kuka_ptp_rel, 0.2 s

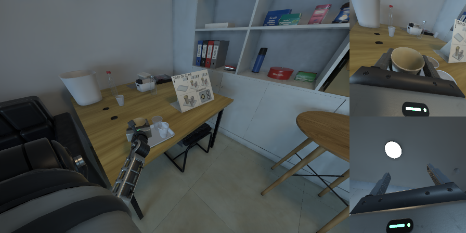R joints 81 114 -5 112 -3 -22 -94, 83 -425 901, 23 -2 97, -50 -86 10, 97. L joints -10 0 28 114 -53 -34 -124, 389 526 137, 58 81 -8, 82 -58 0, 74. Torso joints 396. Base. Head 38 35. Camera 109 54 536, 65 50 -57, 62 -79 0

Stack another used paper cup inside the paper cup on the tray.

L: PTP_REL {A1 0.04, A2 -0.41, A3 0.20, A4 -0.71, A5 -1.01, A6 0.78, A7 0.89}
L: GRIP(73.4)
